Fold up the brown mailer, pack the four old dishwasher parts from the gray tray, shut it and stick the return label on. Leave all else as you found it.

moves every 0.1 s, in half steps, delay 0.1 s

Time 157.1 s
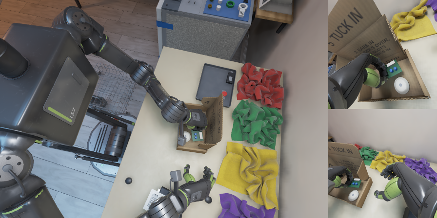C568 R527663256509579561599500486051t516514625i521579625m504580625r488580622l473582610e432644195 L532689302499600500401499488015t515467624i524437625m506437625r490458556l478458551e470666360

L500534504
L500516504
L500514504
L500510504
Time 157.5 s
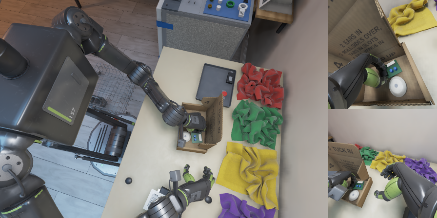C568 R527663256509579561599500486051t516514625i521579625m504580625r488580622l473582610e432644194 L532697302500600500401500488015t515467624i524437625m506437625r490458556l478458551e467668361

L498502504t503484495r500499500
hold
hold
hold
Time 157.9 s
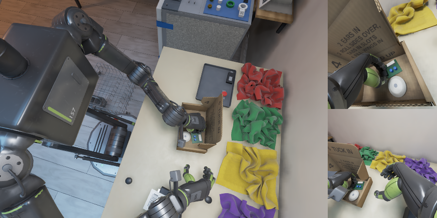C568 R527663256509579561599500486051t516514625i521579625m504580625r488580622l473582610e432644195 L532698302500600500401500488015t515467624i524437625m506437625r490457556l478458551e466669361

hold
L500498504
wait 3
Lt501492498i499505499m500504499
Lt499500500i500501500m500501500
